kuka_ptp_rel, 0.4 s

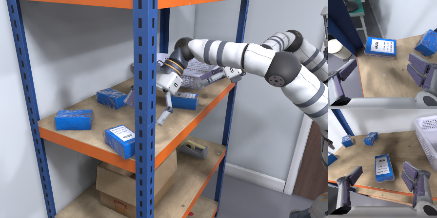R joints 149 -1 81 87 -111 -67 -86, 523 131 1049, 82 24 -52, 18 -97 -17, 99. L joints 159 22 24 55 -72 -76 -94, 580 446 1034, 27 61 -74, 95 -29 10, 120. Torso joints 380. Camera 189 1062 1385, 42 -81 -42, -88 -48 3

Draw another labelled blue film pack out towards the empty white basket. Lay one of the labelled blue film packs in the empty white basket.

R: PTP_REL {A1 -1.34, A2 -2.07, A3 -3.35, A4 -1.77, A5 -4.97, A6 3.01, A7 -6.01}
L: PTP_REL {A1 -1.62, A2 0.73, A3 -0.97, A4 -1.29, A5 -1.49, A6 1.04, A7 -6.53}
L: GRIP(120.0)
